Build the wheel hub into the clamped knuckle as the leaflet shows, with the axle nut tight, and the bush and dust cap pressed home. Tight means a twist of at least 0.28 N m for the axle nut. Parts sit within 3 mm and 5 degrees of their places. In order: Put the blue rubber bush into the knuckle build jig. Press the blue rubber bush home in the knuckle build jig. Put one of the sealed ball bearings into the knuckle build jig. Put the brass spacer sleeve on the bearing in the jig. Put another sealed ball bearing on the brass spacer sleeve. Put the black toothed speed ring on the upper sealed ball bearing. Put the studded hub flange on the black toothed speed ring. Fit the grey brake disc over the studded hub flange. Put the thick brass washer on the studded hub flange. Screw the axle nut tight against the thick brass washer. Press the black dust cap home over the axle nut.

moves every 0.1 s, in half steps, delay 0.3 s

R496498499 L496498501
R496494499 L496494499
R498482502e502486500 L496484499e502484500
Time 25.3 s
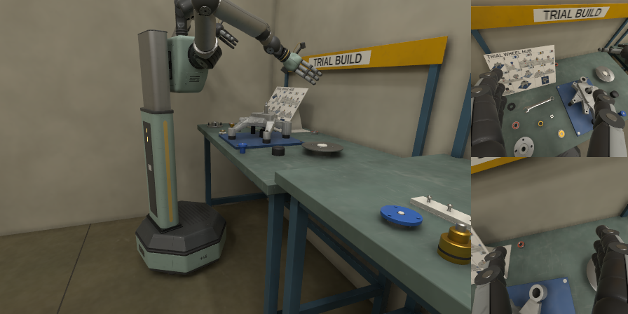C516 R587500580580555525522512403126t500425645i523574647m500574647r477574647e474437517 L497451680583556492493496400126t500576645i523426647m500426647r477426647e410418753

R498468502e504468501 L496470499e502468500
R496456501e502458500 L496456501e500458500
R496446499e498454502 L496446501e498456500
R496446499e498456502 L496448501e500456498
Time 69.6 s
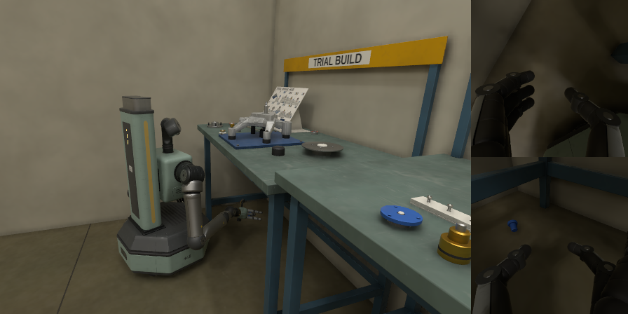C516 R526736688554541574583488446053t500464645i523603629m500535646r477602629e454714566 L401744735514598515575500434044t500532645i523470646m500470646r477470646e319704698

R472558557488480516500e542502548 L500498498
R480550540488486514500e529502540
R488536525492490511500
R494518511
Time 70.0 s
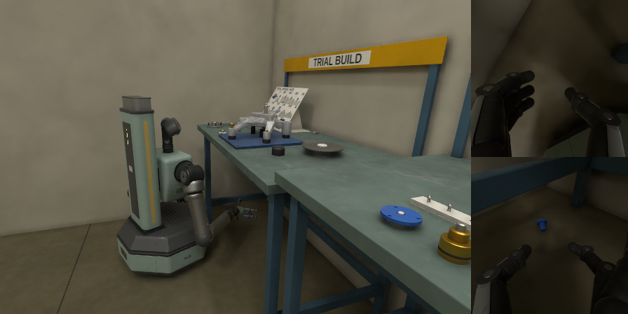C516 R517746705535547581593496463053t500464645i523603629m500535646r477602629e463715576 L401744735514598515575500434044t500532645i523470646m500470646r477470646e319704698

hold
hold
hold
hold
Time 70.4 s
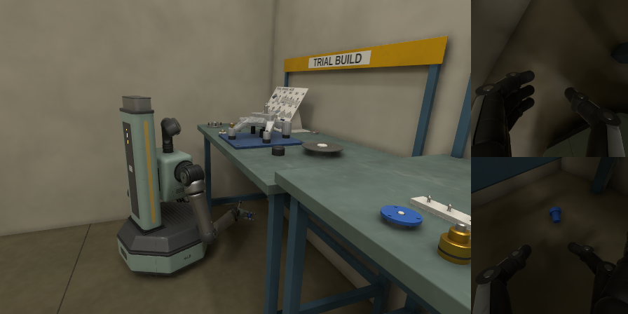C516 R515753710527553581595500469053t500464645i523603629m500535646r477602629e466715580 L401744735514598515575500434044t500532645i523470646m500470646r477470646e319704698

hold
hold
R500498498
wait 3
R507506511500500498500t500504500m500497500
R514514526501498494500t500502500m500498500
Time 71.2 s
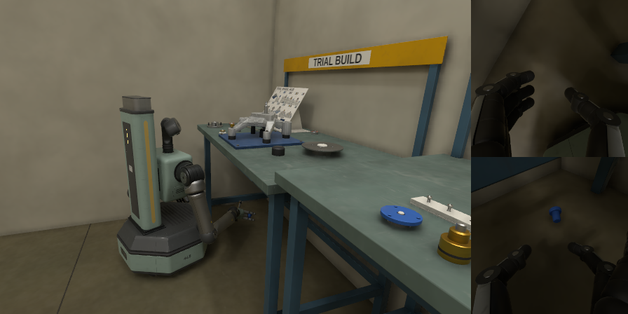C516 R515753709527553581595500469053t500464645i523603629m500535646r477602629e466715580 L401744735514598515575500434044t500532645i523470646m500470646r477470646e319704698

R522524542501498492500t500506499i500498502m500491499r500498502
R530528549501498490500t500502500i500500501m500498500r500500499
R531530555504496488500t500503500m500496500e526496556
R533532555504496486500t500501500m500501501e532492557
R531532555504496488500r500504496e526490562
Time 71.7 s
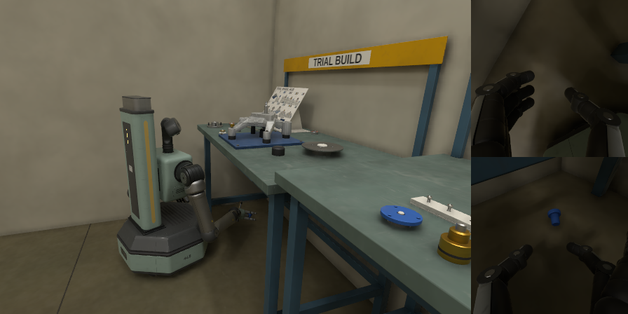C516 R519757716528551581595496469045t500467645i523602629m500530646r477602630e468716589 L401744735514598515575500434044t500532645i523470646m500470646r477470646e319704698

R529530553502498488500i500502498r500504496e519490565
R522524542501498490500
R516516527501498494500
R510508514
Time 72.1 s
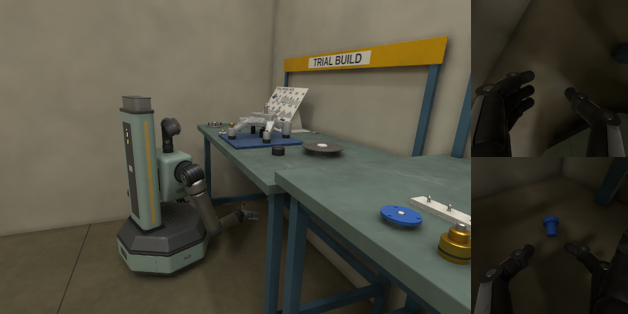C516 R526764728530546583595488472043t500469645i523601631m500530647r477599632e474713602 L401744735514598515575500434044t500532645i523470646m500470646r477470646e319704698

hold
Rr500504496
R498498500
hold
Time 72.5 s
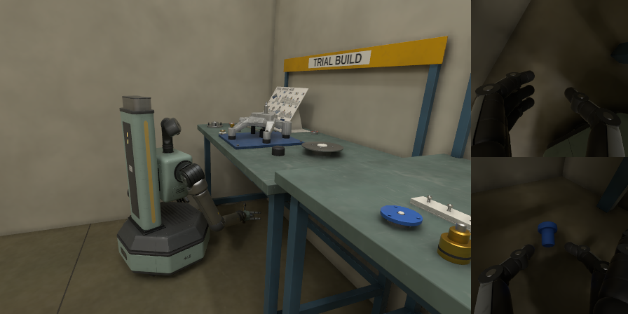C516 R530767733531545584595485473044t500469645i523601631m500530647r477599633e476712607 L401744735514598515575500434044t500532645i523470646m500470646r477470646e319704698

Rr500504496
R501500506
R504506517
R507508525r500504496
R508510529
R508510527
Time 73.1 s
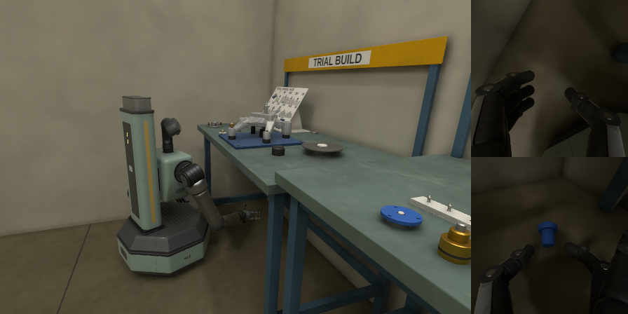C516 R530768734531545584595485473044t500469645i523601631m500530647r477598633e476712609 L401744735514598515575500434044t500532645i523470646m500470646r477470646e319704698

R505510519
R504508515r500504496
R505506511
R501506508t500503500i500502498m500496500r500505496
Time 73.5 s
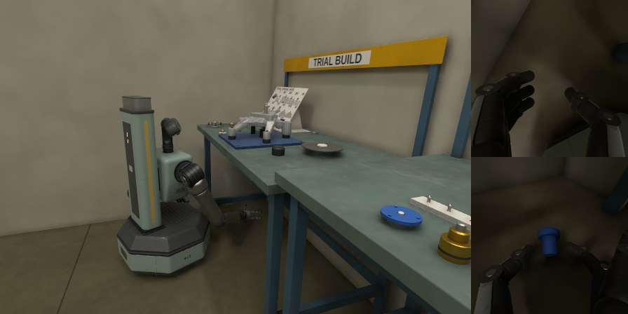C516 R531770740531545584595485473044t500469645i523601631m500530647r477598633e477710617 L401744735514598515575500434044t500532645i523470646m500470646r477470646e319704698

R499504504t500507500m500493500
Rt500510500m500490500
R502500500t500512500i500502498m500489500
Rt500503500m500495499r500501499
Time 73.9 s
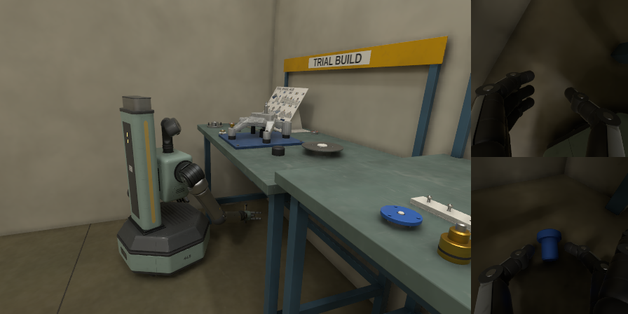C516 R532772742531545584595485473041t500470645i523601631m500528647r477599632e477708620 L401744735514598515575500434044t500532645i523470646m500470646r477470646e319704698

R500498500t500507498i500499500m500488496r500499501
Rt500512495i500497503m500480492r500496504
Rt500515494i500495504m500478491r500493505
Ri500494504m500480492r500492506
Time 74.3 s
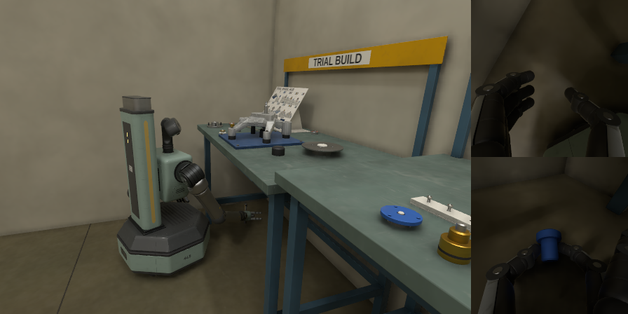C516 R532773742531545584595485473023t500479645i523600631m500519647r477601631e477708621 L401744735514598515575500434044t500532645i523470646m500470646r477470646e319704698

Ri500494504r500494505
Rt500514495i500493504r500493504
Ri500493504r500493504
Ri500493504r500494504
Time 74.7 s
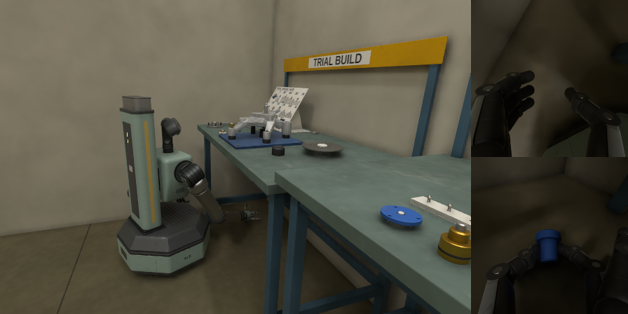C516 R532773742531545584595485473019t500480644i523593637m500516646r477594636e477708620 L401744735514598515575500434044t500532645i523470646m500470646r477470646e319704698

R500494498i500493504r500493504
R499486496i500493504
R497480490r500497502
R495478479r500497501
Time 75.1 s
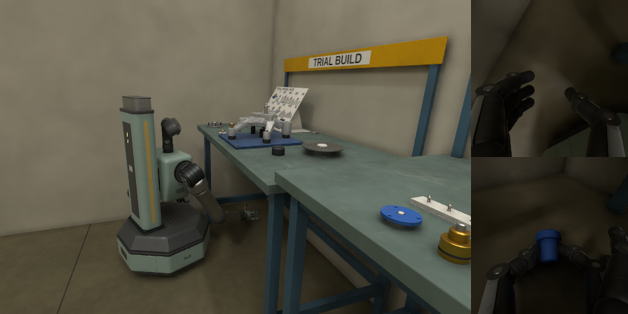C516 R532773742531545584595485473019t500480644i523585642m500517646r477587641e477708620 L401744735514598515575500434044t500532645i523470646m500470646r477470646e319704698

R495476463
R498474445500502498500i500499500r500499500
R508476428500506498500r500498501
R528484417497514495500e495510423
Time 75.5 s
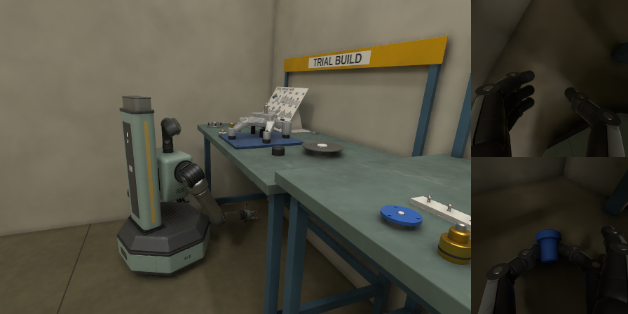C516 R531769738531545584595485473019t500480644i523579645m500517646r477581644e476711612 L401744735514598515575500434044t500532645i523470646m500470646r477470646e319704698

R545490409495518495500
R553498411495518495500
R559500411495520493500
R559498413493520493500
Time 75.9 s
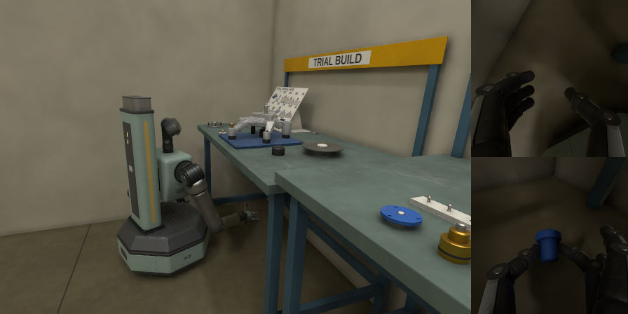C516 R535765722538546580593482467019t500480644i523578645m500517646r477579645e475714596 L401744735514598515575500434044t500532645i523470646m500470646r477470646e319704698

R557496411493522495500e499496451
R555494409492524497500e499494451
R549490408492524497500e493496452
R545486407492524497500e490496454
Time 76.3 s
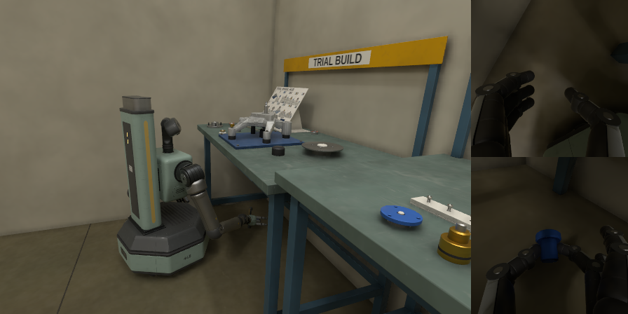C516 R547764703551548571586476455019t500480644i523578645m500517646r477578645e474713585 L401744735514598515575500434044t500532645i523470646m500470646r477470646e319704698

R544484405492526497500e490494454
R540482403492526497500e490492456
R536482402492526499500e488492456
R532480402494528501500e487492460
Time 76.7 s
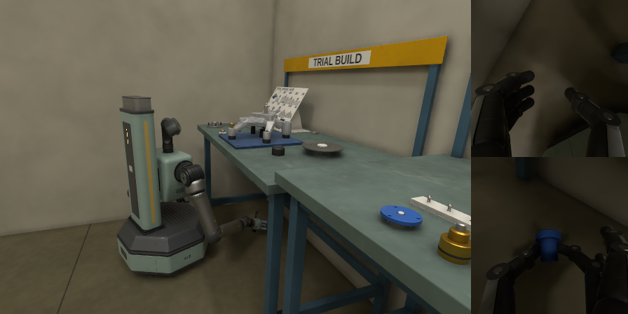C516 R558762682563551558576472442019t500480644i523578645m500517646r477578645e472712574 L401744735514598515575500434044t500532645i523470646m500470646r477470646e319704698

R526478403495530503500e485490460
R520474402495530503500
R516474399495530503500
R512474399495530505500
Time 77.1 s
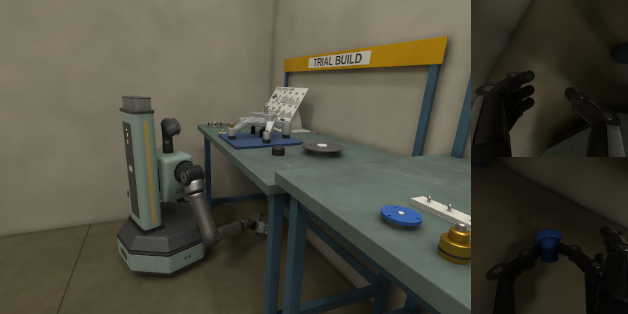C516 R565758661573553542563469429019t500480644i523578645m500517646r477578645e469710565 L401744735514598515575500434044t500532645i523470646m500470646r477470646e319704698

R506474398497532508500e481486461
R500474399499532508500e481486461
R492472398501534508500e477488462
R486474399501532508500e474488466
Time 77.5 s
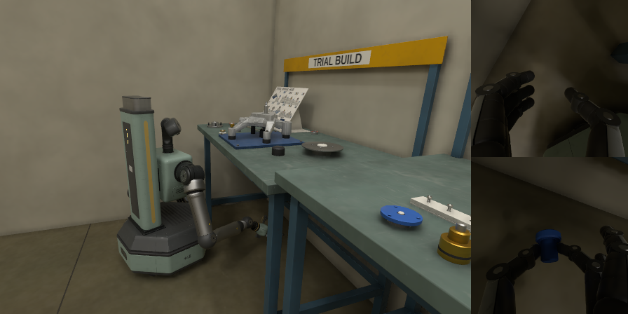C516 R568753638579557523547469418019t500480644i523578645m500517646r477578645e465707556 L401744735514598515575500434044t500532645i523470646m500470646r477470646e319704698

R482476398501534510500e470486468
R476478400502536512500e467488473
R469480403504536513500e465490475
R463482404504534513500e461490476
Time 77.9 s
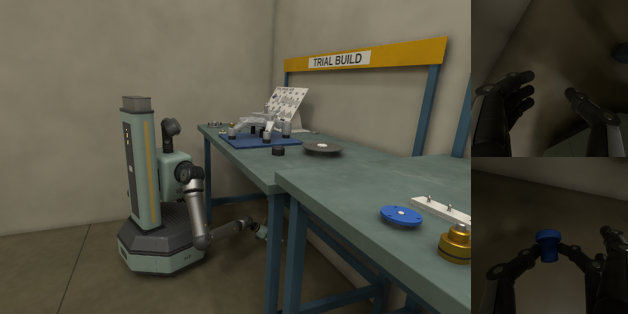C516 R566748616578563505528472408019t500480644i523578645m500517646r477578645e458704548 L401744735514598515575500434044t500532645i523470646m500470646r477470646e319704698

R457484405504536513500
R455486407506536513500
R450490408506536513500
R446494408504536513500
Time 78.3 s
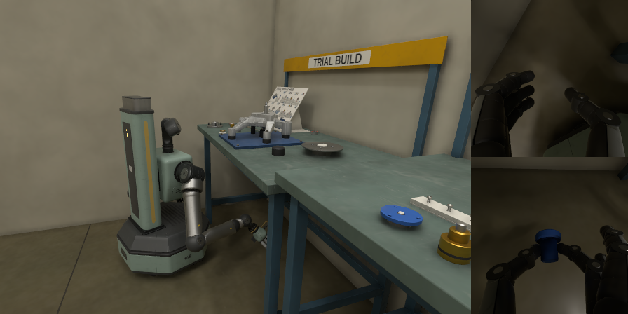C516 R558744595571570488506477403019t500480644i523578645m500517646r477578645e449702543 L401744735514598515575500434044t500532645i523470646m500470646r477470646e319704698

R446496412504534513500
R444498411502534512500
R442502413500532512500
R444504411498530512500
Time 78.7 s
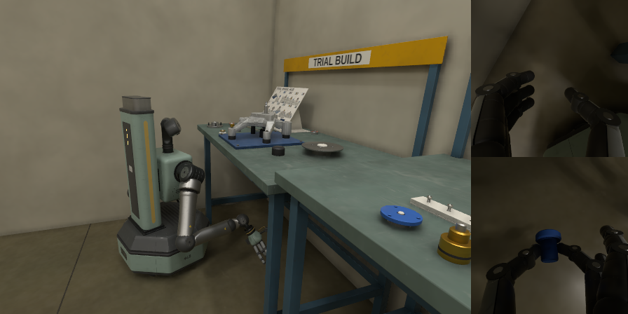C516 R547742575559577474482481403019t500480644i523578645m500517646r477578645e436703544 L401744735514598515575500434044t500532645i523470646m500470646r477470646e319704698

R442508411499530510500
R444508411495528509500
R446510412493526509500
R446512410491524509500
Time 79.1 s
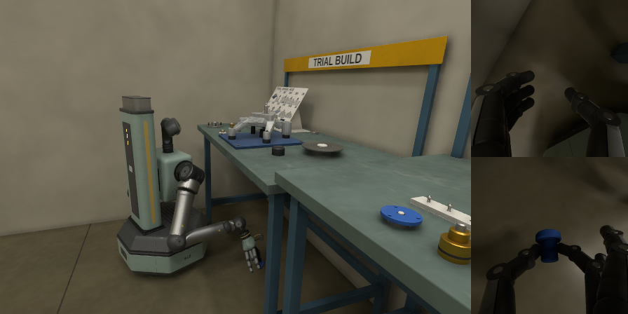C516 R534743555544582463462480410019t500480644i523578645m500517646r477578645e426701543 L401744734514598515575500434044t500532645i523470646m500470646r477470646e319704698

R446514412491520509500
R446512410487518508500
R446512412487516508500
R444514409485514508500
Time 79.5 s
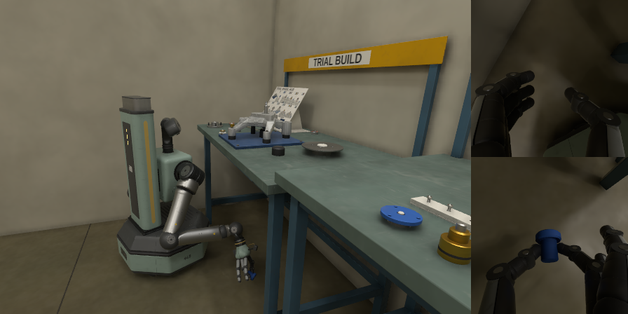C516 R521746536531582452448473419019t500480644i523578645m500517646r477578645e418697542 L401744734514598515575500434044t500532645i523470646m500470646r477470646e319704698

R444516411484512510500e465474489
R444514411484510510500e467474491
R440512413484508510500
R439512417486504510500
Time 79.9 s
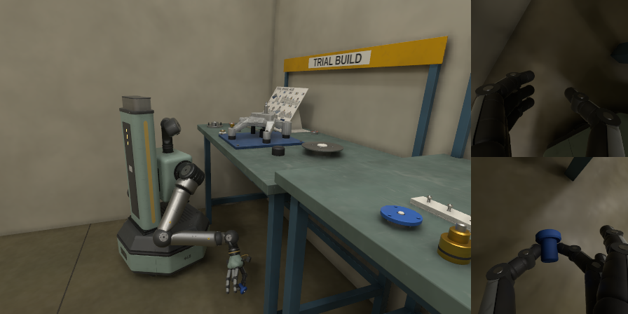C516 R509749517520579441441462429019t500480644i523578645m500517646r477578645e411692541 L401744735514598515575500434044t500532645i523470646m500470646r477470646e319704698

R439512415486504510500
R439512417486504510500
R444510425486502510500
R451510434487502508500e485482492
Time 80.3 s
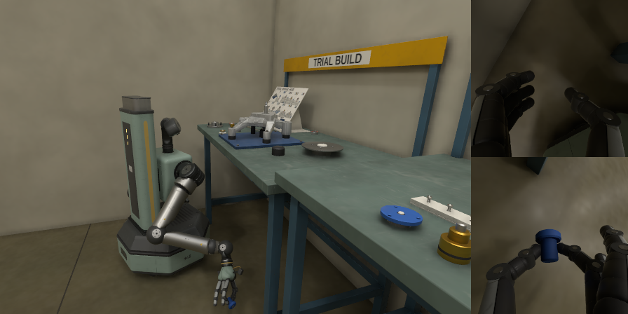C516 R496752498510573433441450436019t500480644i523578645m500517646r477578645e403690544 L401744735514598515575500434044t500532645i523470646m500470646r477470646e319704698

R461508448491502507500e490484488
R475504464493502505500e495490493
R485500480e498494498
R493500493e498498500
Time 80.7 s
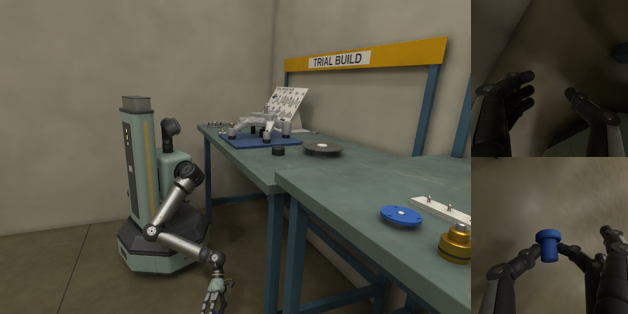C516 R484755482504567426444440443019t500480644i523578645m500517646r477578645e399688543 L401744734514598515575500434044t500532645i523470646m500470646r477470646e319704698

Re500500498
hold
hold
R502498500 L500498500
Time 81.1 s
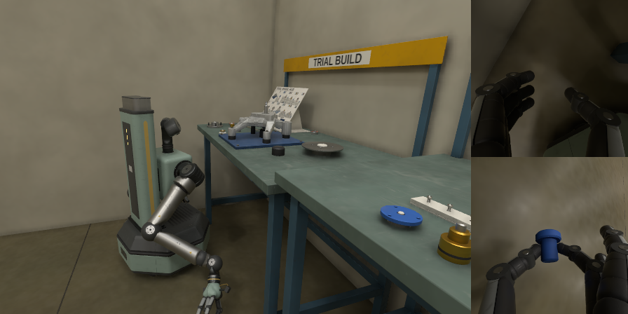C516 R481755478502566425444438444019t500480644i523578645m500517646r477578645e399687543 L401744734514598515575500434044t500532645i523470646m500470646r477470646e319704698

R502492500e502494500 L500494500e500494498
R500486500e502486498 L500488500e500486498
R500480500e502480498 L500482500e500480498
R500474500e502474500 L500474500e500474500
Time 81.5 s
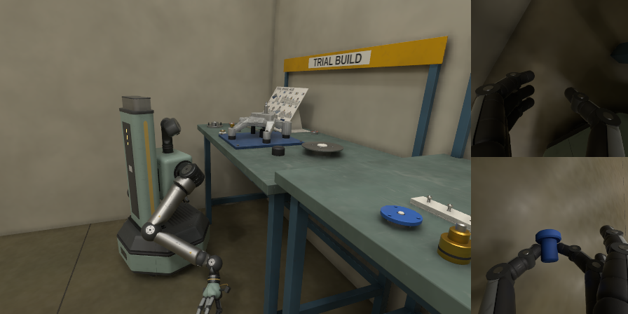C516 R481755478502566425444438444019t500480644i523578645m500517646r477578645e399687543 L401743734514598515575500434044t500532645i523470646m500470646r477470646e319704698

R500468502e502468500 L500468502e500468498
R500462502e500462500 L500462502e500462498
R500456500e500460500 L500458500e500458502
R500448498e498456500 L500450500e497454508
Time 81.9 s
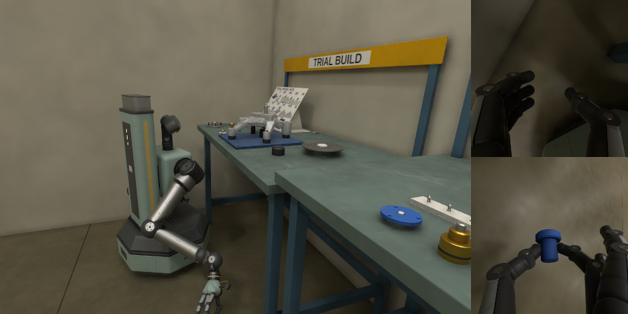C516 R481749478502566425444438444019t500480644i523578645m500517646r477578645e399681543 L401738735514598515575500434044t500532645i523470646m500470646r477470646e319698698

R500448500e498456500 L500448500e497454508
R500450500e500456500 L502452500e497456504
R500454500e500458500 L502456500e500458502
R500458500e500458498 L500458500e500458500
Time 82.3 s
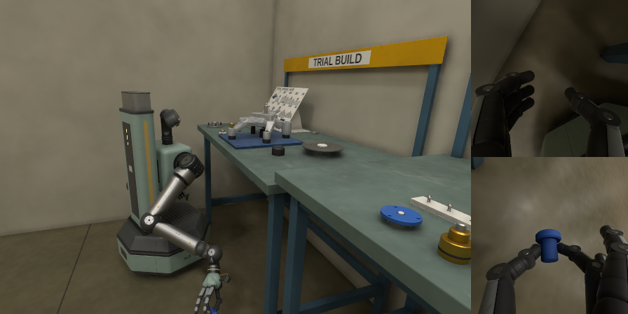C516 R481739478503566425444438444019t500480644i523578645m500517646r477578645e399672543 L401727735514598516575500434044t500532645i523470646m500470646r477470646e318688699

R500458500e500458498 L500458500e498458498
R500458500e500460500 L500460500e498458500
R500456500e500460500 L500458500e498458502
R500458500e500460500 L500460500e500458500
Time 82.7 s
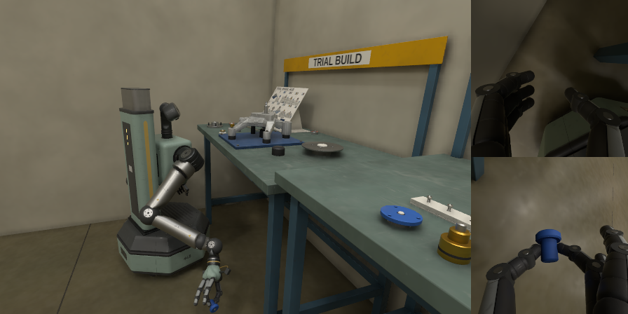C516 R481729478502566425444438444019t500480644i523578645m500517646r477578645e398662543 L401718735514598516575500434044t500532645i523470646m500470646r477470646e319679700

R500462500e502460498 L500462500e501460496
R500458500e500458498 L500460500e500458498
R500458500e500458500 L500458500e498458498
R500456500e500458500 L500456500e498458500
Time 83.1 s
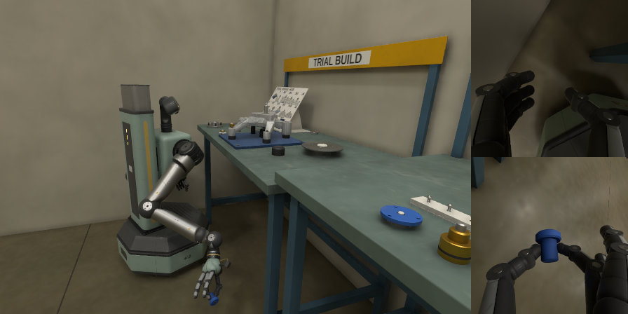C516 R481720478502566425444438444019t500480644i523578645m500517646r477578645e399653543 L401709735514598515575500434044t500532645i523470646m500470646r477470646e319670700

R500458502e500460500 L500458500e498458500
R500458500e500458500 L500460500e500458500
R500460500e502458500 L500462500e500458498
R500456500e500458498 L500458500e500458500
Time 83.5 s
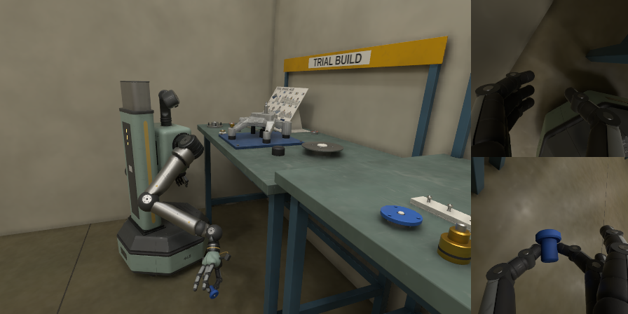C516 R481711478502566425444438444019t500480644i523578645m500517646r477578645e398644543 L401700735514598516575500434044t500532645i523470646m500470646r477470646e318661700

R500456502e500458500 L500456500e498458500
R500456500e500458500 L500458500e500458498
R500456500e500458500 L500458500e500458500
R500456500e500458498 L500458500e500458502
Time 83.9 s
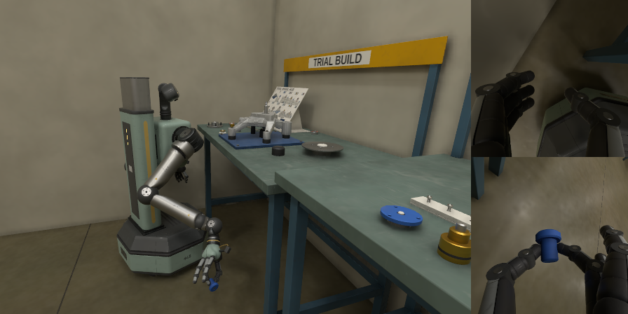C516 R481702478502566425444438444019t500480644i523578645m500517646r477578645e398635543 L401691734514598515575500434044t500532645i523470646m500470646r477470646e318652700

R500460500e502460500 L500460502e500460500
R500458500e500460500 L500458502e500458500
R500458500e500458500 L500458500e500458498
R500456500e500458498 L500458500e500458500
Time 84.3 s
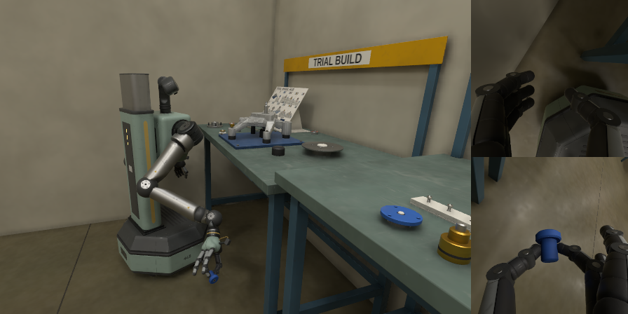C516 R481693478502566425444438444019t500480644i523578645m500517646r477578645e399626543 L401682735514598515575500434044t500532645i523470646m500470646r477470646e318643700

R500460500e502460498 L500462500e500460498
R500458500e500460500 L500460500e500460500
R500458502e500460500 L500458500e500458500
R500458502e500458500 L500458500e500458500
